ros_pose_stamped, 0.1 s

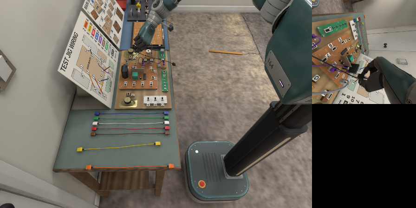R 527 -415 923, 70 0 -72, 0 100 0, 2, tips 17 35 124, 17 60 125, 7 45 63, -10 42 56, -22 42 51. Base. Camera 455 369 1550, -3 -57 -82, -100 3 1
pose: {position: {x: 0.5268, y: -0.4153, z: 0.9235}, orientation: {x: 0.002, y: 0.927, z: 0.001, w: 0.375}}
gripper: {position: 0.0022}
thumb: {thumb_x: 0.0171, thumb_y: 0.0353, thumb_z: 0.1241}
index: {index_x: 0.0169, index_y: 0.0599, index_z: 0.1248}
middle: {middle_x: 0.0067, middle_y: 0.0451, middle_z: 0.0629}
ring: {ring_x: -0.0098, ring_y: 0.0424, ring_z: 0.0561}
little: {little_x: -0.0218, little_y: 0.0420, little_z: 0.0508}
base: {forward: 0.0000, left: 0.0000, turn_left: 0.000}

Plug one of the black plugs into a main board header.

pose: {position: {x: 0.5382, y: -0.4132, z: 0.9163}, orientation: {x: 0.002, y: 0.926, z: 0.001, w: 0.377}}
gripper: {position: 0.0000}
thumb: {thumb_x: 0.0201, thumb_y: 0.0599, thumb_z: 0.1135}
index: {index_x: 0.0199, index_y: 0.0367, index_z: 0.1149}
middle: {middle_x: 0.0067, middle_y: 0.0452, middle_z: 0.0629}
ring: {ring_x: -0.0099, ring_y: 0.0419, ring_z: 0.0567}
little: {little_x: -0.0215, little_y: 0.0420, little_z: 0.0507}
base: {forward: 0.0000, left: 0.0001, turn_left: 0.000}
